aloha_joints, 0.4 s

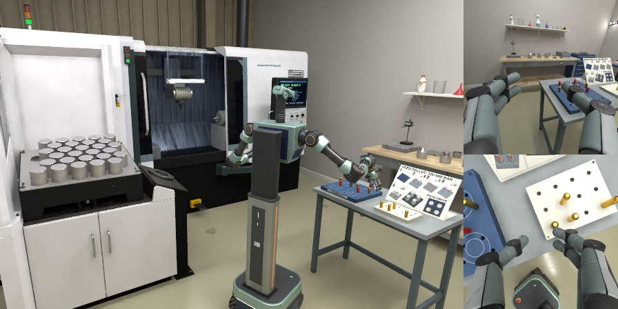R joints 1 55 99 37 -79 138, 498 -547 162, 33 -27 -91, -64 -77 0, 38, tips 0 -28 146, 12 27 147, -12 27 147. L joints -8 31 118 88 -27 37, 558 202 328, 80 -59 0, -59 -80 -1, 66, tips 0 42 145, 12 -41 147, -12 -41 147. Torso joints 811. Base. Camera -1769 -1040 926, 76 60 -25, 63 -78 2
[-0.131, 0.547, 2.055, 1.541, -0.468, 0.638, 0.52, 0.000, 0.042, 0.145, 0.012, -0.041, 0.147, -0.012, -0.041, 0.147, 0.022, 0.958, 1.732, 0.644, -1.387, 2.405, 0.30, 0.000, -0.028, 0.146, 0.012, 0.027, 0.147, -0.012, 0.027, 0.147, 0.811, 0.000, 0.000, 0.000]

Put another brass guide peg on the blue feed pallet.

[-0.132, 0.548, 2.055, 1.544, -0.467, 0.636, 0.53, 0.000, 0.043, 0.145, 0.012, -0.041, 0.146, -0.012, -0.041, 0.146, 0.311, 0.823, 1.231, 0.486, -1.290, 2.271, 0.30, 0.000, -0.028, 0.146, 0.012, 0.027, 0.147, -0.012, 0.028, 0.147, 0.811, 0.000, 0.000, 0.000]
